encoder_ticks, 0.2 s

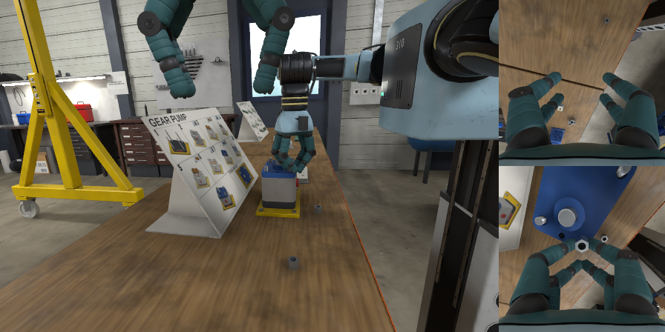R joints 95 15 -96 114 -89 84 70, 330 24 127, 1 1 -100, -88 -48 -1, 11, tips 19 -13 130, 19 14 130, -19 6 130, -19 -5 130. L joints 120 80 -90 110 -75 115 -131, 380 376 310, 0 0 -100, -96 -27 0, 57, tips 18 37 131, 19 -36 131, -19 -37 131, -19 37 131. Torso joints 753. Base. Camera 305 603 294, 22 -94 -27, -98 -22 -5
3125,2224,956,3347,1040,2998,2844,11,19,-13,130,19,14,130,-19,6,130,-19,-5,130,3408,2963,1018,3303,1199,3356,559,57,18,37,131,19,-36,131,-19,-37,131,-19,37,131,753,0,0,2048

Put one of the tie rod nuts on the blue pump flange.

3122,2226,954,3348,1038,2995,2845,9,19,-14,130,19,15,130,-19,6,130,-19,-7,130,3408,2962,1019,3303,1200,3356,558,58,18,37,131,19,-37,131,-19,-37,131,-19,37,131,752,0,0,2048
